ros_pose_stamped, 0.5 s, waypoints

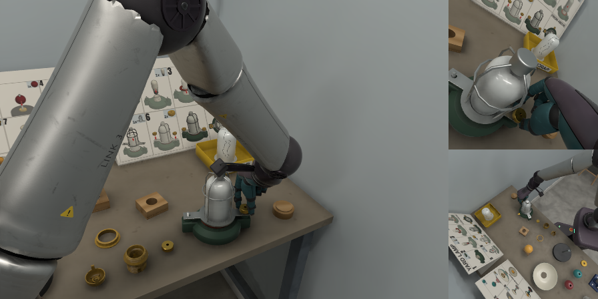R 571 -54 57, 0 0 -100, 78 63 0, 1, tips 3 34 125, 28 57 125, 7 44 70, -10 41 62, -21 40 57. Camera 6 -278 558, 77 39 -50, 48 -87 6
pose: {position: {x: 0.5713, y: -0.0544, z: 0.0574}, orientation: {x: -0.430, y: -0.903, z: -0.001, w: 0.001}}
gripper: {position: 0.0009}
thumb: {thumb_x: 0.0032, thumb_y: 0.0344, thumb_z: 0.1248}
index: {index_x: 0.0278, index_y: 0.0569, index_z: 0.1254}
middle: {middle_x: 0.0067, middle_y: 0.0439, middle_z: 0.0699}
ring: {ring_x: -0.0098, ring_y: 0.0413, ring_z: 0.0620}
little: {little_x: -0.0209, little_y: 0.0398, little_z: 0.0565}

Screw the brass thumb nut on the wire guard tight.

pose: {position: {x: 0.5712, y: -0.0550, z: 0.0572}, orientation: {x: -0.430, y: -0.903, z: -0.001, w: 0.001}}
gripper: {position: 0.0000}
thumb: {thumb_x: 0.0162, thumb_y: 0.0372, thumb_z: 0.1224}
index: {index_x: 0.0176, index_y: 0.0528, index_z: 0.1226}
middle: {middle_x: 0.0067, middle_y: 0.0438, middle_z: 0.0700}
ring: {ring_x: -0.0098, ring_y: 0.0414, ring_z: 0.0613}
little: {little_x: -0.0207, little_y: 0.0398, little_z: 0.0567}
